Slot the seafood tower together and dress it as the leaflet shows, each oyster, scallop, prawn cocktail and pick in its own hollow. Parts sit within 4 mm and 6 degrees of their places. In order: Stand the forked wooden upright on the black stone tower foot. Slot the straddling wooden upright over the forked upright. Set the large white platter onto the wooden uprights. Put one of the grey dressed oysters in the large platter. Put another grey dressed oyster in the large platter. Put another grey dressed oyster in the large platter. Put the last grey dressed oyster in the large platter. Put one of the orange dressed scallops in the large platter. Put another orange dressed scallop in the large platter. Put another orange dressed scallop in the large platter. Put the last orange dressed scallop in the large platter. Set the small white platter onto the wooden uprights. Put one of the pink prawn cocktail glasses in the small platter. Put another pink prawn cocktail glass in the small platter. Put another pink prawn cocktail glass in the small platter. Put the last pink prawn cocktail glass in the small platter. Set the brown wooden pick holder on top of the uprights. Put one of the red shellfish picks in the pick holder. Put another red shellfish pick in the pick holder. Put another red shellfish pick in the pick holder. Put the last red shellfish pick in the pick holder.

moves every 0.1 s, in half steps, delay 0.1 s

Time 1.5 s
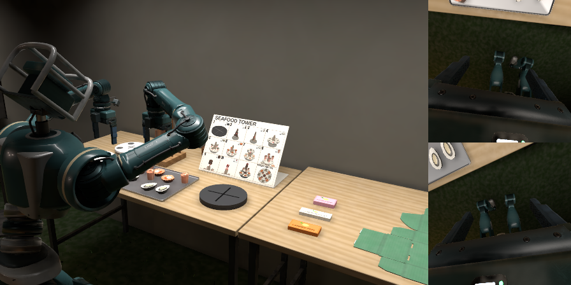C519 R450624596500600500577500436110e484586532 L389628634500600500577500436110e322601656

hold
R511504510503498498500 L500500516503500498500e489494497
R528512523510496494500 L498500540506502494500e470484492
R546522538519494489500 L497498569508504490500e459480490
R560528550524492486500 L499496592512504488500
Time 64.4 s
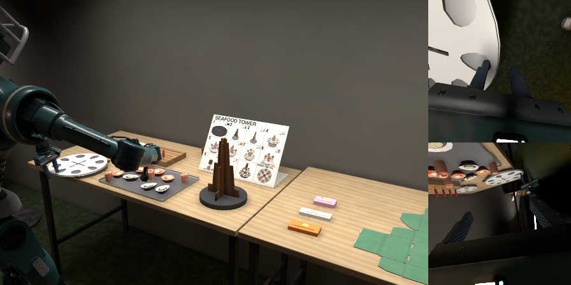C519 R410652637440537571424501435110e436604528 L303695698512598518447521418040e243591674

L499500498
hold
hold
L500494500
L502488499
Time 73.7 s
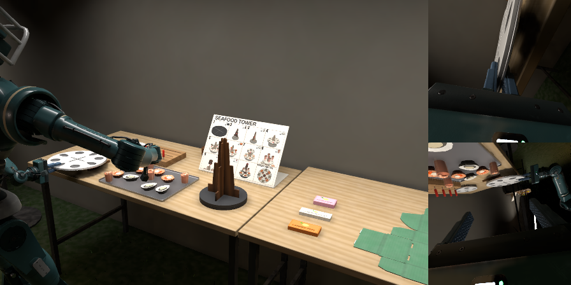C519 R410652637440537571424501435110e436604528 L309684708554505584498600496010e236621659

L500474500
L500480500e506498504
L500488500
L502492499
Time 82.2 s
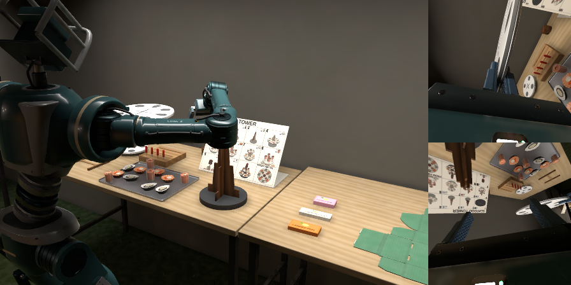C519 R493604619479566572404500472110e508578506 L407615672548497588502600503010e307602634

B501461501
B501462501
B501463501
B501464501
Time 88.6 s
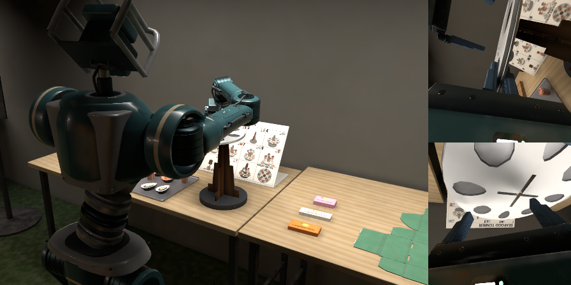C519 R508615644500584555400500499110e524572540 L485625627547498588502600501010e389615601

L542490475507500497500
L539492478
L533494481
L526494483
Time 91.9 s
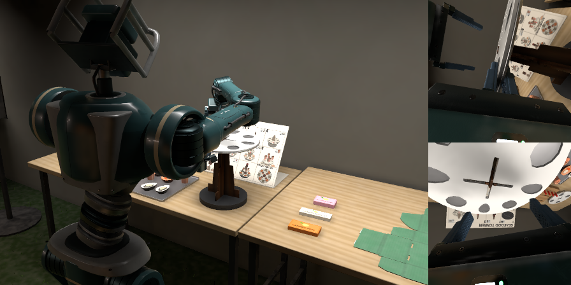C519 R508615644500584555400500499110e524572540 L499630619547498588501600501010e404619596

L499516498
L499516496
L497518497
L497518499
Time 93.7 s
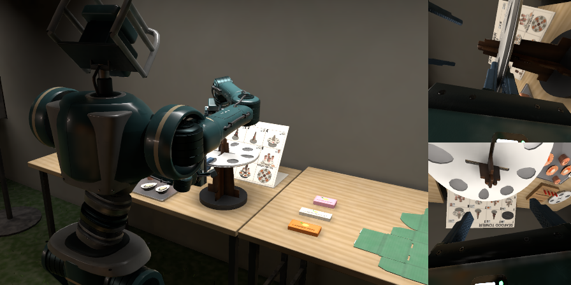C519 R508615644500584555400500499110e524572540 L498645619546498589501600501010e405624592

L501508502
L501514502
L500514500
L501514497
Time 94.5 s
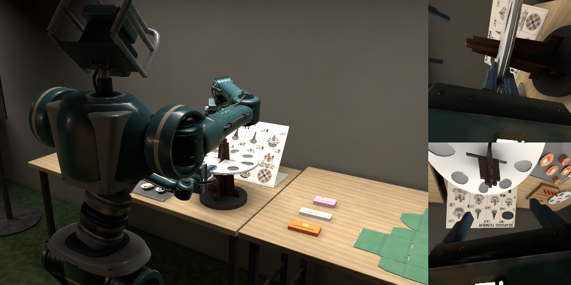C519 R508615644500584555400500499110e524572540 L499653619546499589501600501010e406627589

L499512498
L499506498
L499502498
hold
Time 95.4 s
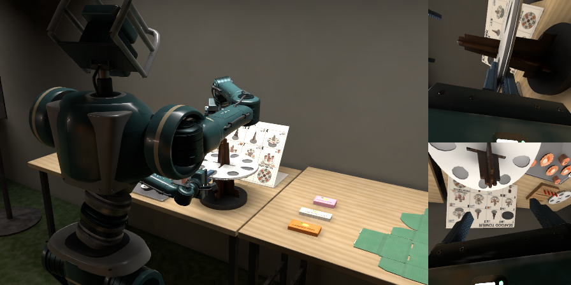C519 R508615644500584555400500499110e524572540 L499658619546499589501600501010e407629587

L500506500
L502512499
L502512499
L501518497
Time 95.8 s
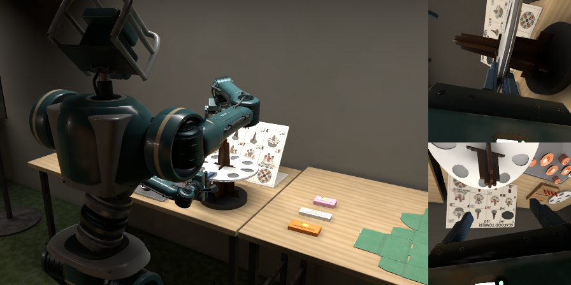C519 R508615644500583555400500499110e524573540 L499661619546498589501600501010e407631587

L501518497
R499500498 L501518497
L501518497
L499518498
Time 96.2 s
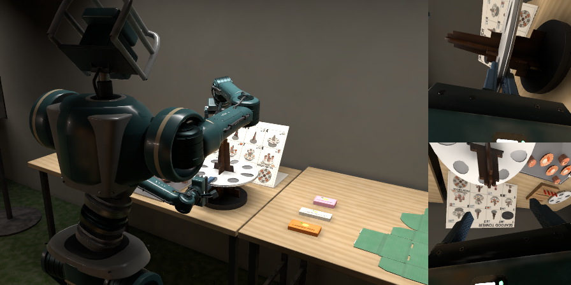C519 R508615644500583555400500499110e524573540 L499666619545499589501600501010e409632584

L499520498
L499520498
L497518499
L497518499
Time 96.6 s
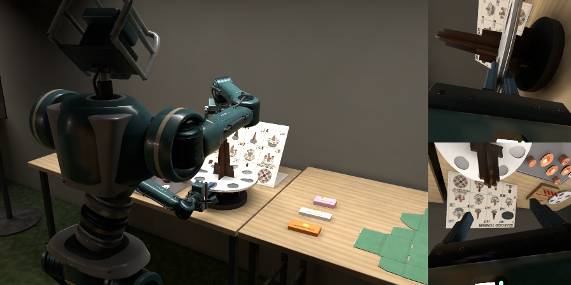C519 R508615644500584555400500499110e524573540 L499672619546499589501600501010e410634581

L497518499
L498516501
L498512501
L498508501
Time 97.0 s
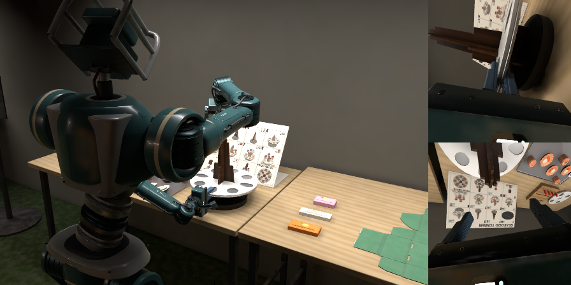C519 R508615644500584555400500499110e524573540 L499677619546499589501600501010e411636578

L498504501
hold
hold
hold
L497496499
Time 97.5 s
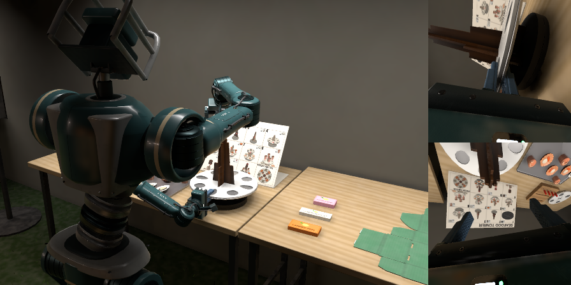C519 R508615644500584555400500499110e524573540 L499679619546499589501600501010e412637577

L497498499
L500500500
L502502499
L500502500
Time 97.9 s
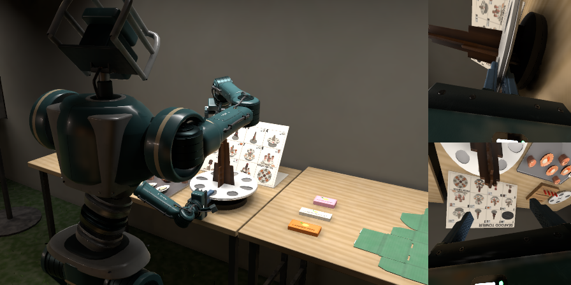C519 R508615644500584555400500499110e524573540 L499680619546499589501600501010e413637576

L500502500506500498500
L498502501
L498502501
L498502501
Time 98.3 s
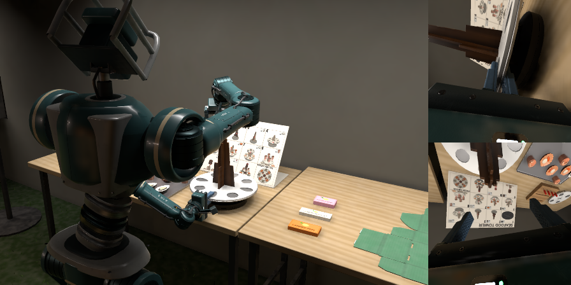C519 R508615643500583555400500499110e524573540 L499682619546499589501600501010e414637575

L500504500
hold
hold
L498502501502500499507
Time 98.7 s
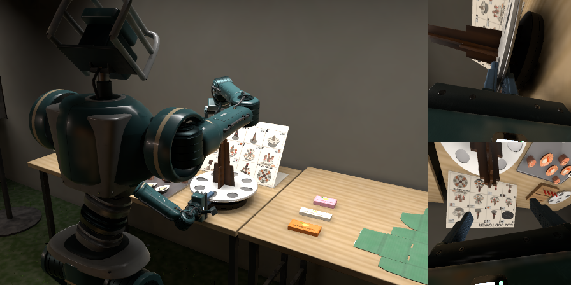C519 R508615643500583555400500499110e524573540 L499682619546497589502600503010e415638574

hold
L498506501494500502514
L499508498494500502509
L499504498498500501505
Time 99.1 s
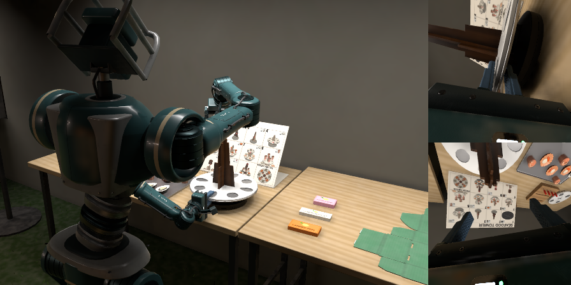C519 R508615643500583555400500499110e524573540 L499682619546500589501600500024e414638574

hold
hold
L499502498
hold
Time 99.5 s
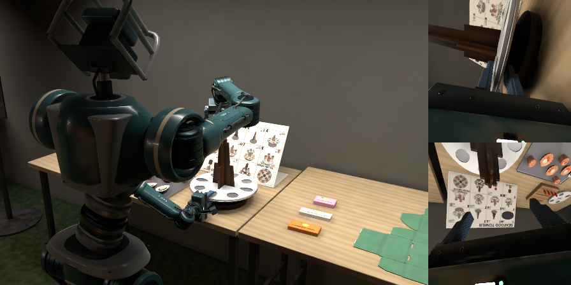C519 R508615643500583555400500499110e524573540 L499683619546500589501600500025e414638574

hold
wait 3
L503504501
hold
L500502500
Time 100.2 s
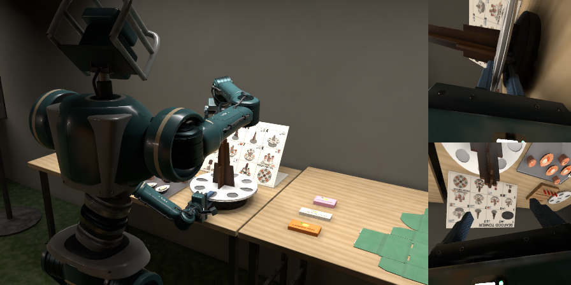C519 R508615643500583555400500499110e524573540 L499683619546500589501600500025e414638574

hold
hold
L496500491500500500504
L492500484e495498504
L486500475
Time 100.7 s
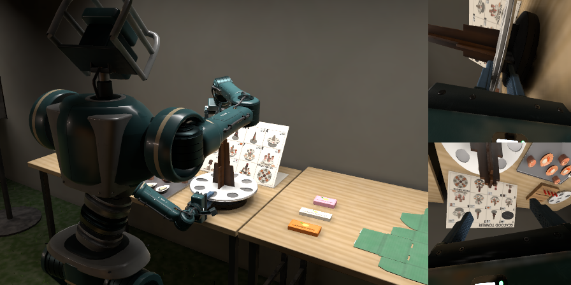C519 R508615643500583555400500499110e524573540 L498684618546500589501600500029e414638574

L485498472
L483500468
L482500466500500500504
L482500466
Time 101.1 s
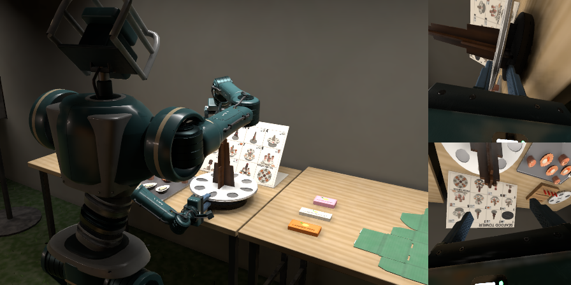C519 R508615643500583555400500499110e524573540 L495683611546500589501600500032e411639574

L484500470
L489500477
L492500484
L494502491
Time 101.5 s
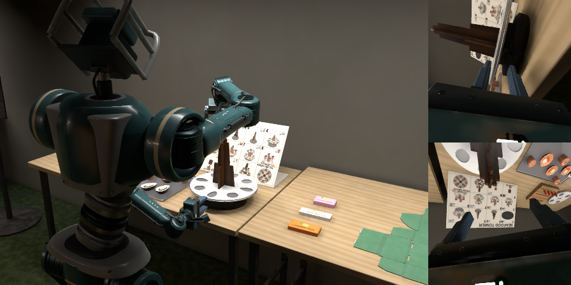C519 R508615643500583555400500499110e524573540 L492683605546500589500600500033e407640574

hold
hold
hold
L484492502493496503503
L465482503485494506508
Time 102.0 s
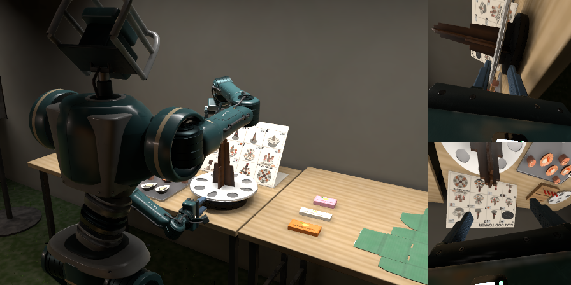C519 R508615643500583555400500499110e524573540 L491684605546500589500600500033e407641574

L445474507478492509500
L431468510472490511505e429480549
L426464508468490512500
L427462505468490512504
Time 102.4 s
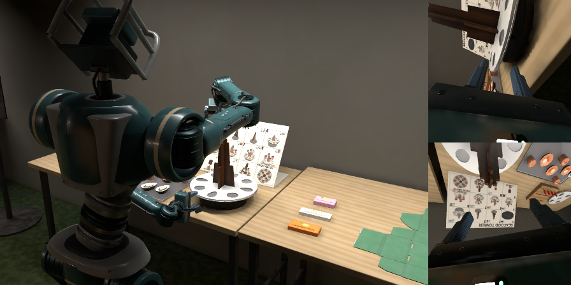C519 R508615643500583555400500499110e524573540 L480679606540517590494598483046e394638582

L427462501468490512500
L426464499468488512505
L426466497468488512500e446472521
L429468494469488510500
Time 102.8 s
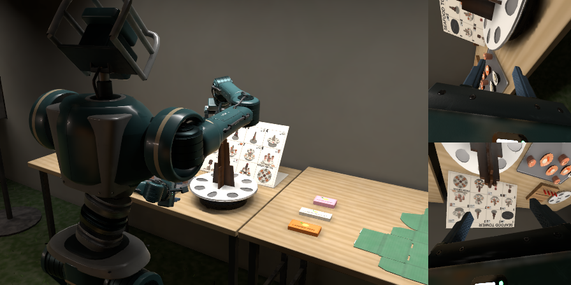C519 R508615643500583555400500499110e524573540 L464670606531542585487591459054e379633589

L435472493470484505500
L440474489469480504503
L446474489470480499500
L448474488471478496500
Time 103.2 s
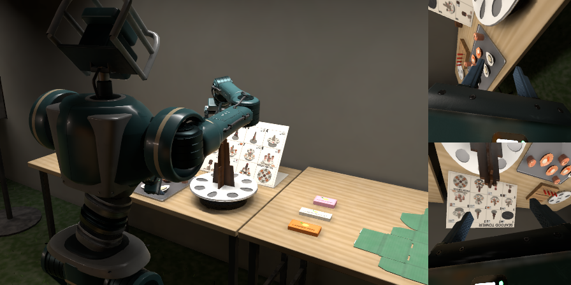C519 R508615643500583555400500499110e524573540 L449664604519563576489578438057e370628591

L450476487473478498500
L452476487473478498500
L451476485471478496500
L448476482471478496504
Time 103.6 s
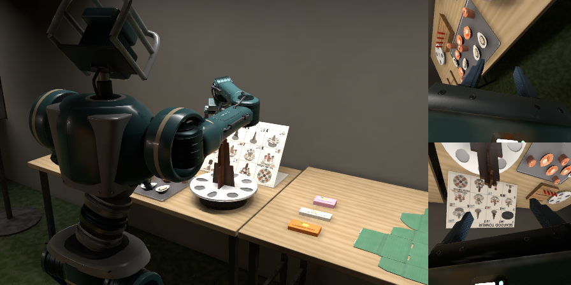C519 R508615643500583555400500499110e524573540 L438658602510577563501563422057e363626591

L447474480473478498500e466478501
L448472482473480498500
L448472484471480496500e458460508
L448474482471478496500e454444514
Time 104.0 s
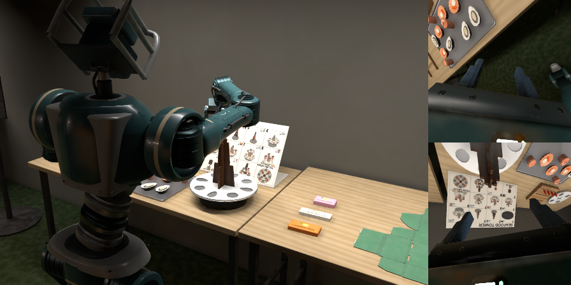C519 R508615643500583555400500499110e524573540 L427652597503589546516545412061e355621591

L450472481471478498500e449430513
L449470479471478496503
L449472479471478496500
L449476479471480496500
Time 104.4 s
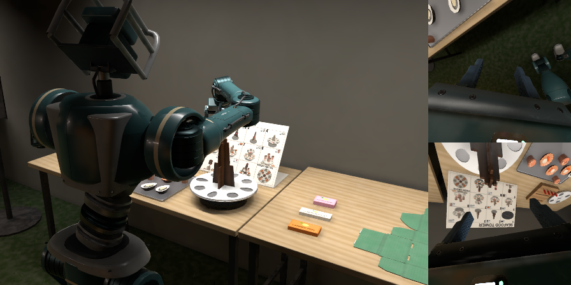C519 R508615643500583555400500499110e524572540 L416645593500597526532525408065e343608592

L451476480473480498500
L458476480476482499500
L469480486482488498500
L480486493487492499504
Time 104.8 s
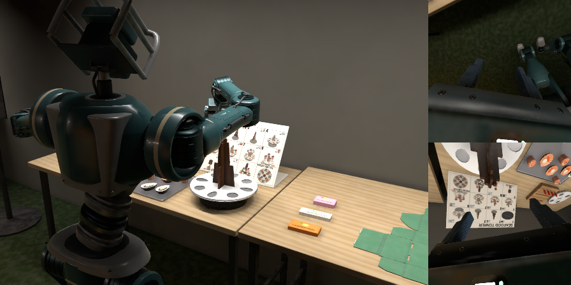C519 R508615643500583555400500499110e524573540 L405640589500600506545506411064e332597588

L490494497
hold
L500500500500498500497
hold
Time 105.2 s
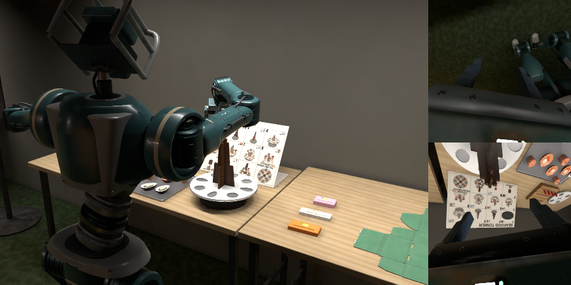C519 R508615643500583555400500499110e524573540 L403638588500600500549500413068e328592586

L500500500500500500500
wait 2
B501501500
B502504499
B505508499
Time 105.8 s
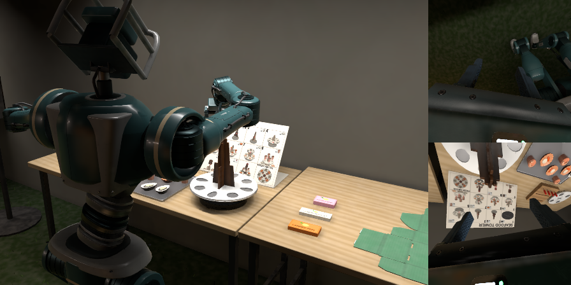C519 R508615643500583555400500499110e524573541 L403638588500600500549500413065e328592586

B508513498
B510517498
B512521497
B515525496
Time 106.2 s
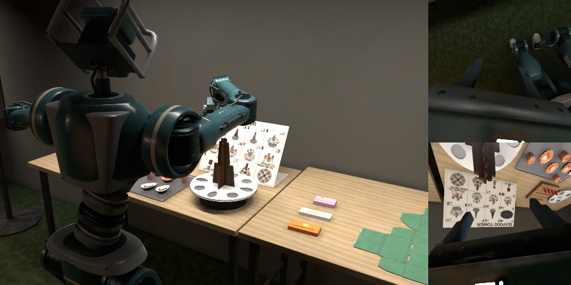C519 R506615648500583555400500499110e522573545 L400638594500600500549500413065e326592591

B517528496
B519530496
B520533495
B521535495
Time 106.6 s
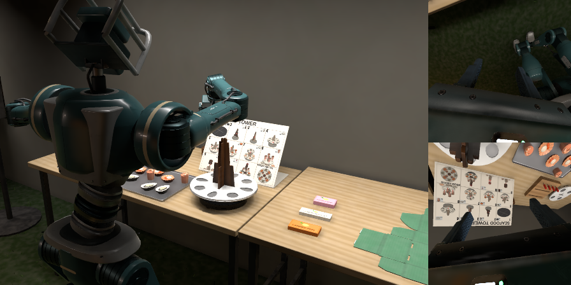C519 R501615660501583555400500501110e516573556 L395638606500600500548500412065e321592605

B521536495
B522536494
B523538494
B523537495
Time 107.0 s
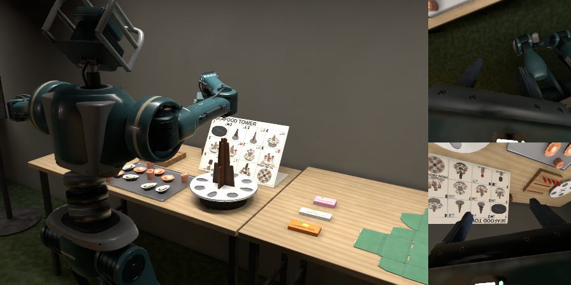C519 R495615674501583555400500502110e508573571 L388638623500600500546500411065e314592623

B522537495
B521536494
B521534495
B520531495
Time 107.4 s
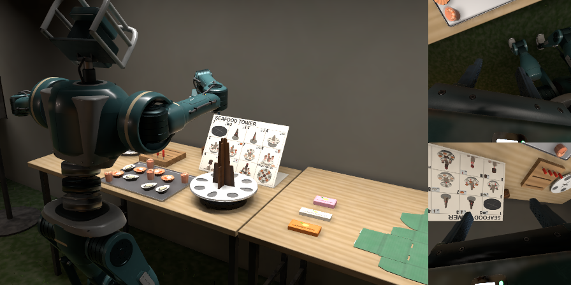C519 R490615690502583555400500504110e501573587 L382638640500600500545500411065e307592641

B518530496
B516527496
B514523497
B512519497
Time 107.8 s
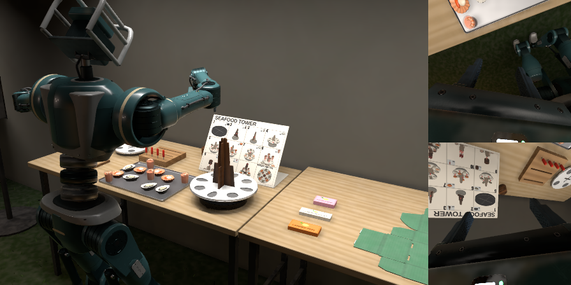C519 R485615703503584555400500505110e495573599 L377638655500600500544500410065e302592657

B509515498
B507511498
B504507499
hold
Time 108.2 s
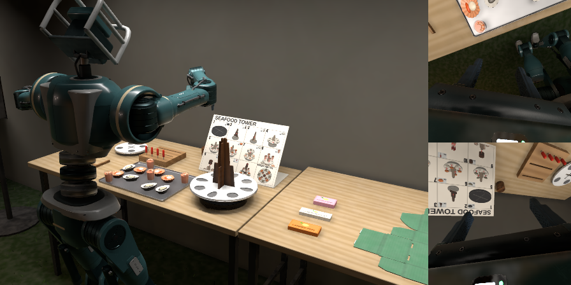C519 R483615710504584555400500506110e492573606 L374638662500600500543500410065e300592665

hold
hold
R490514485498506501496
R476532469495512503490
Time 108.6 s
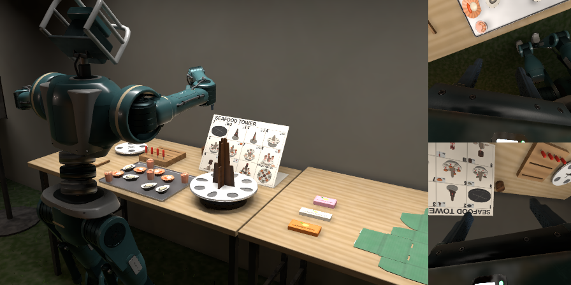C519 R483615710504583555400500506110e492573607 L374638663500600500543500410065e299592665

R466546456493518503500
R460554448490522503494
R454560445490524503500
R452560441491524504494
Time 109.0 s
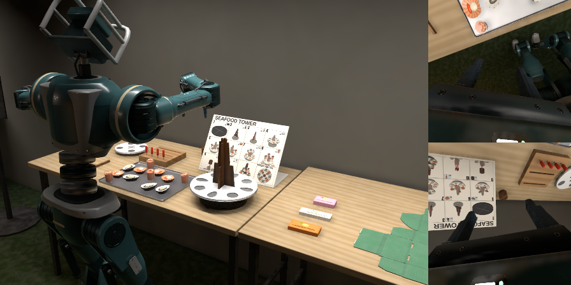C519 R476624702509586550402499519094e495574603 L374638663500600500543500410065e299592665

R455562439489524505500
R460562439489524505494
R459560438489524505500
R458560436488524503493
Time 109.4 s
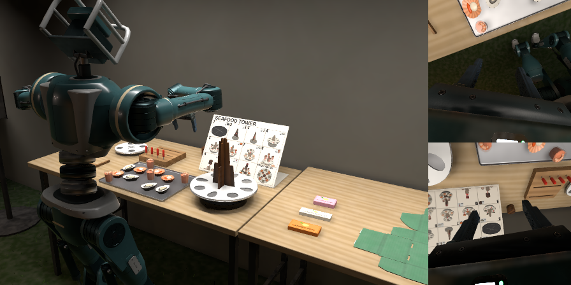C519 R466637689514590542407498536082e497578602 L374638663500600500543500410065e299592665

R456560437488524503500
R455562439491524504494
R460564444491524504500
R463570447490522503500
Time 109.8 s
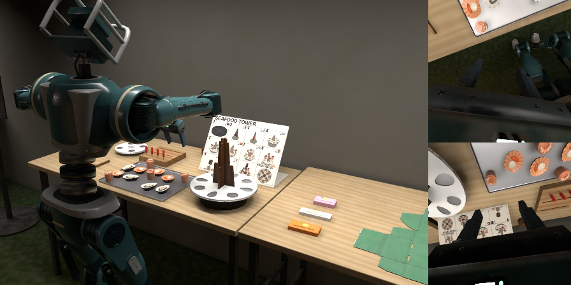C519 R456650675518593532415498553068e496584603 L374638663500600500543500410065e299592665

R466572452493514503500
R468572456496506502500
R469576459e489536501
R473576462500500500503
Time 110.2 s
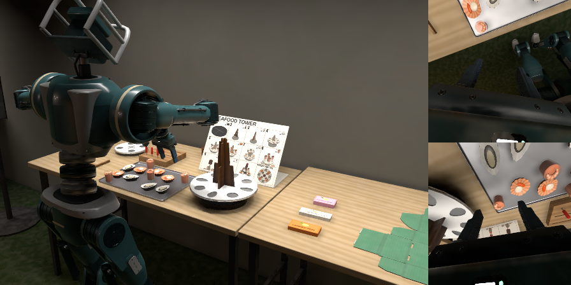C519 R449665665520595525422500562068e494592603 L374638663500600500543500410065e299592665

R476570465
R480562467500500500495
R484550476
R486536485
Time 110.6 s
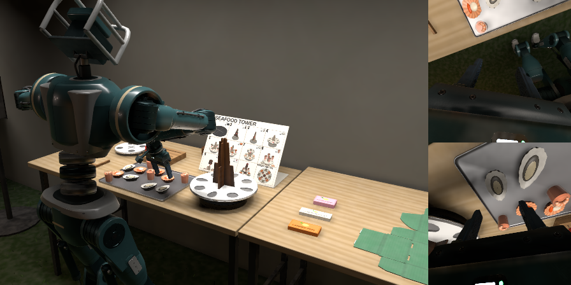C519 R443681657520595525422500562069e491601603 L374638663500600500543500410065e299592666

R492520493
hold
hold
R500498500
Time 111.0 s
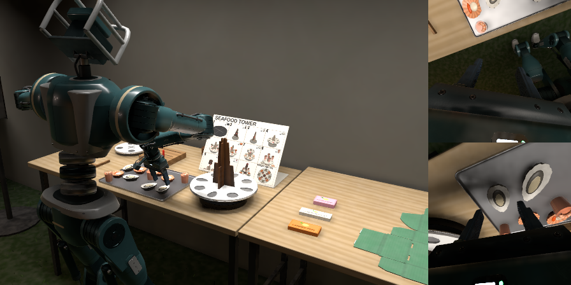C519 R441686655520595525422500562066e490604603 L374638663500600500543500410065e299592666

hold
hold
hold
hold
